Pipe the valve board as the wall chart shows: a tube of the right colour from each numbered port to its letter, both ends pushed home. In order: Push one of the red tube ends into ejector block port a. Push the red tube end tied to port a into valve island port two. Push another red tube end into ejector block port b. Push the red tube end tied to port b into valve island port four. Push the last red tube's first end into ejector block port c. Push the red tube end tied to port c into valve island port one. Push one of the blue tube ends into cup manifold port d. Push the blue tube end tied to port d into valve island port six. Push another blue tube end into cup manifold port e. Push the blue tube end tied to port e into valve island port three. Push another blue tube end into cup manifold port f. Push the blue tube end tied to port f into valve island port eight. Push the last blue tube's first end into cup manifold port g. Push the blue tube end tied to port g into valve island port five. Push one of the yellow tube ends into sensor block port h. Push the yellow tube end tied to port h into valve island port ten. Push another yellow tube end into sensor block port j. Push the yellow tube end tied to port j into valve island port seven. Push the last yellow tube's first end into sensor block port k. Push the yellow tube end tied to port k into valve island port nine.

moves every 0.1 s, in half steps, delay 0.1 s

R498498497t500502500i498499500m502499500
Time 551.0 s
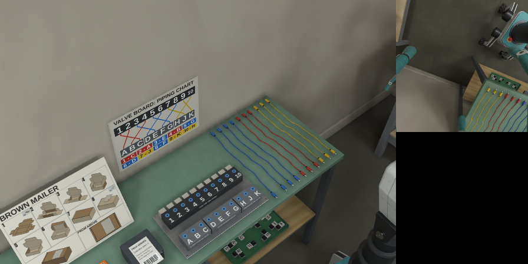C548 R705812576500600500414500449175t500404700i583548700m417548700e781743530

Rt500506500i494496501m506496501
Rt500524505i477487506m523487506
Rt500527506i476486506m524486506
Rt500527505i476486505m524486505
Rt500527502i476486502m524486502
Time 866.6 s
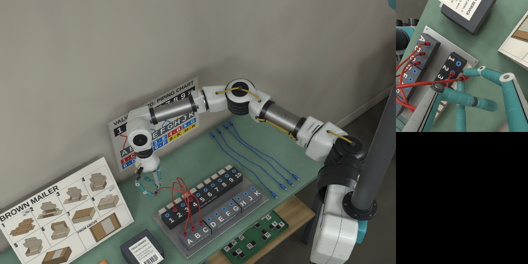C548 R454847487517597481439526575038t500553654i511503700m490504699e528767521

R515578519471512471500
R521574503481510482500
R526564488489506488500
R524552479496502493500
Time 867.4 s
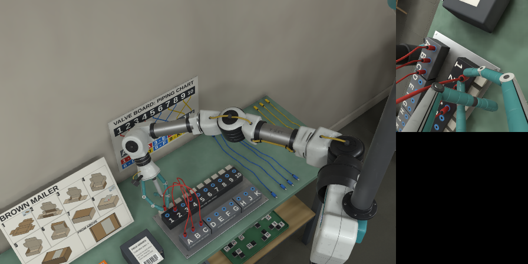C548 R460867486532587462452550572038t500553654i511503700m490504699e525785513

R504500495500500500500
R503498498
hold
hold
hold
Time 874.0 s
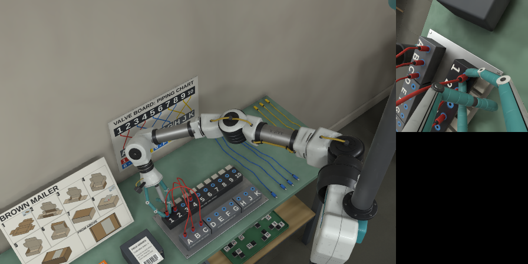C548 R462873484531588463451548573041t500553654i511507705m489508705e526787514

Ri504504498m494506498
Ri506506498m495506498
R503496498501500502500i504505499m496506498
R505486497503500505500i503504501m499504500
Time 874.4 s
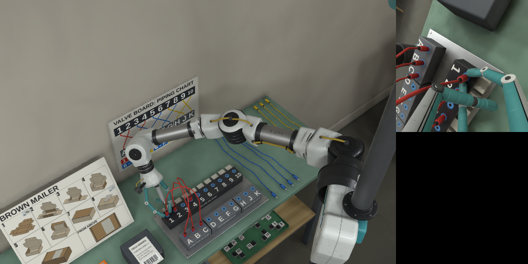C548 R462874484531588464451548573046t500553654i514510701m485511702e526787514

R505478497506500508500i500502503m501501502e515470531
R506472494506500513500i497498503m504497502
R507472496506500513500i498497499m502495499
R506474494505500511500i500497497m500496497
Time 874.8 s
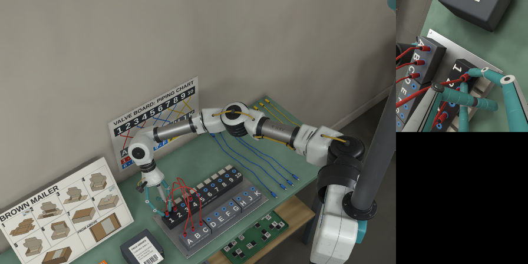C548 R462871484527590466449543574046t500553654i514511704m487512703e528783519

R504478495503500508500i502499497m498498497
Ri502500498
R502492496501500502500
Ri501500499
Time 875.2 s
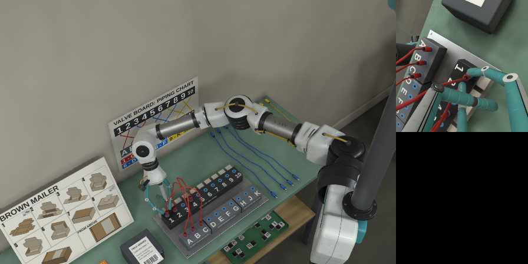C548 R462868483523592468447540575045t500553654i515509700m485509700e531779523

hold
R502498499m499500499
hold
R502500499
R502500499
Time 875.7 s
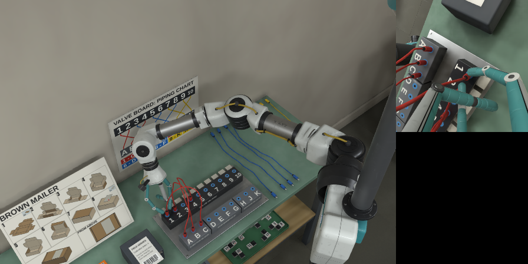C548 R462868484523592468447539575046t500553654i515509700m485509699e531779523

hold
R502498499501500502500
hold
hold
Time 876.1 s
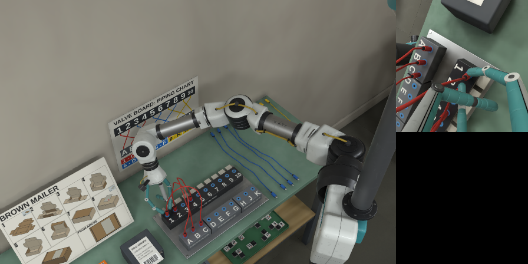C548 R462869484523592468447539575046t500553654i515509700m485509699e531779524

hold
Ri492496500m508495500
hold
hold
Rm502499500
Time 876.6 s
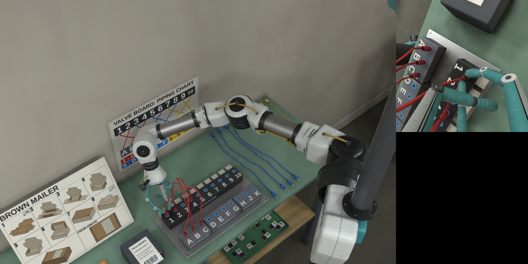C548 R462869484522592468447539575036t500553654i509506700m491505699e531779524

Ri497498499m502500500
Ri496497498m503500500
Ri495497498m504499500
Ri494497497m506499499
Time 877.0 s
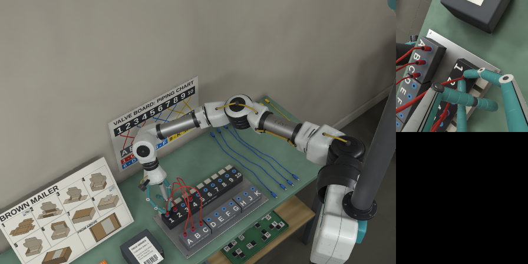C548 R462869484522592468447539575036t500553654i509504700m491504700e531779524

Ri493498497m507499499
Rm508500498
hold
hold
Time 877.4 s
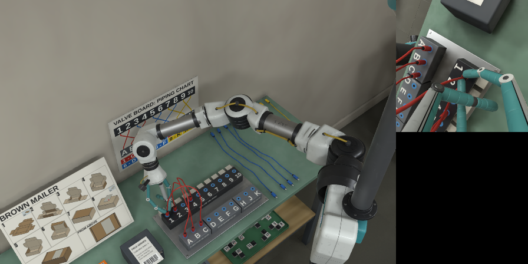C548 R462868484522592468447539575035t500553654i509504699m491504701e531779524

R502502496
R502506496
R502508496
R503508498
R502508499i498502501m501501499
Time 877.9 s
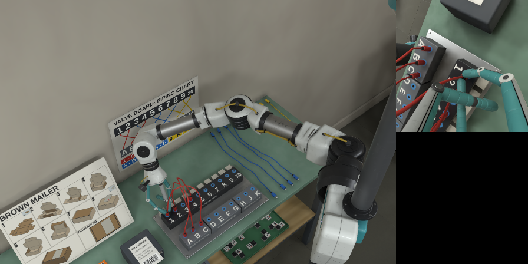C548 R462869484522592468447539575034t500553654i509502699m492503700e531779524

R502510499i497504501m502503498
R502510499i496507502m502505499
R503512498i495509501m504507499
R503512498i495510501m506508500
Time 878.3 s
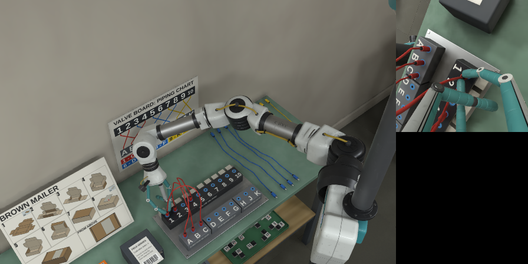C548 R462870484522592468447539575035t500553654i508503700m491504699e531780523

R504516499i495511501m507507501
R503518501
hold
hold
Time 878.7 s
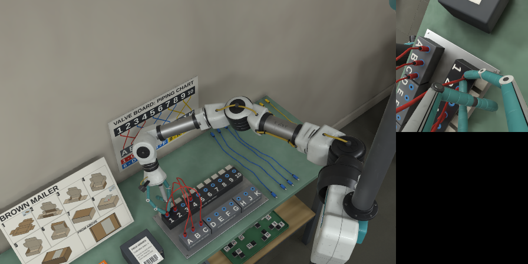C548 R462870484522592468447539575037t500553654i508507700m491507700e531780523

Ri499495498m502495499
Ri499493497m503492499
R505514497i498492496m504491498
Ri497498498m505496499
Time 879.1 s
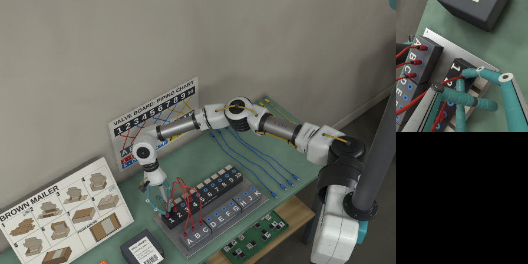C548 R462871484522592468447539575034t500553654i509500698m492501699e531781523

Ri495503500m505502500
R504502492i492509502m506508501
R504496492
R506494494
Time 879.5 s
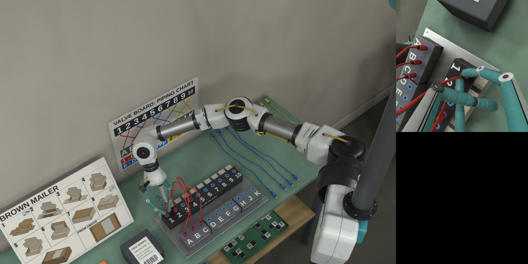C548 R462871484522592468447539575034t500553654i509502699m491501700e531781523

Ri498503500m502504499
Ri497502499m503504498
Ri496500497m504503497
Ri495500497m505502498
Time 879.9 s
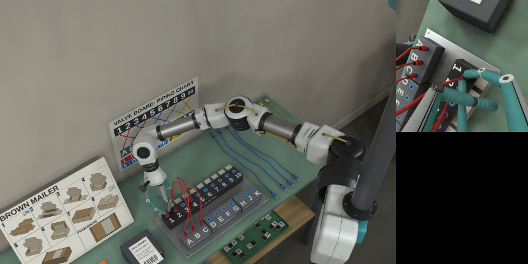C548 R462870484522592468447539575036t500553654i509505700m492506699e531780523

Ri493499497m505499499
Ri505505498m494506499
Ri510508499m490508499
Ri511508499m491508498
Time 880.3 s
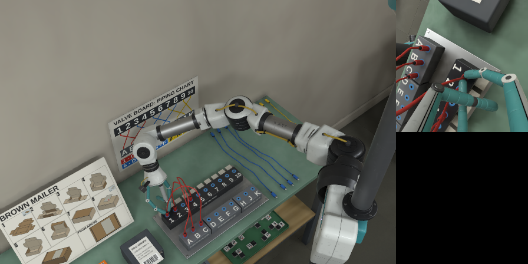C548 R462871484522592468447539575040t500553654i510507697m490509698e531780523

Ri508504501m492503500
Ri501499502m498498502
Ri498497502m500497503
Rm502497502
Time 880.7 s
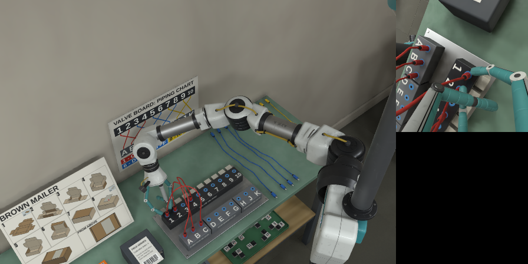C548 R462871484522592468447539575053t500553654i520512699m481513698e531780523

hold
hold
Rm500499500
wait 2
R492478510504500502500
R484458523508500504500
